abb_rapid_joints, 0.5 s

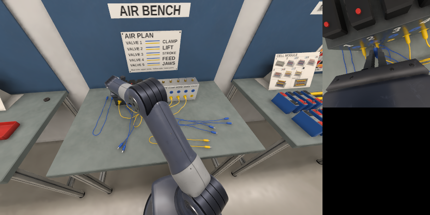R joints -34 54 52 -22 51 45, 664 331 111, 50 0 -86, -1 -100 0, 12. Torso joints 480. Base. Camera 21 146 657, 69 -8 -72, -11 -99 0
MoveAbsJ [-34.0,53.9,51.7,-21.5,50.7,44.6], vmax, fine, tool0;
g_MoveTo 12.1;
Set_torso [480.3];
Set_base [0.0,0.0,0.0];

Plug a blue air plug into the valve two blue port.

MoveAbsJ [-33.4,55.1,49.4,-20.9,51.6,43.5], vmax, fine, tool0;
g_MoveTo 0.0;
